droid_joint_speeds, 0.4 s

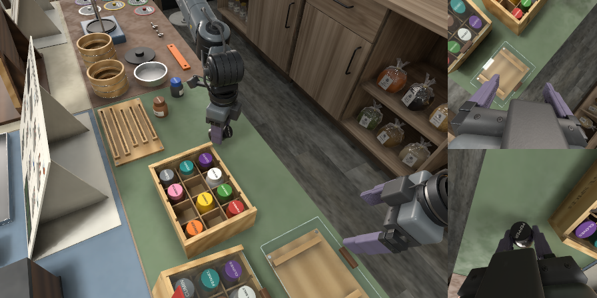R joints -18 18 -42 101 5 -78 -47, 208 -104 849, 0 -5 -100, 100 -6 0, 42. L joints 30 40 -42 79 -80 -16 1, 430 228 969, -11 -41 -91, -97 25 0, 94. Torso joints 653. Base. Camera 711 61 1415, -61 -19 -77, -31 95 1

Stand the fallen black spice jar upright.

[-0.50, -0.51, 0.91, 0.09, -0.53, 0.38, -0.30, 0.60, 0.00, 0.00, 0.00, 0.00, 0.00, 0.00, 0.00, 0.00, 0.001, 0.000, 0.000, 0.000]
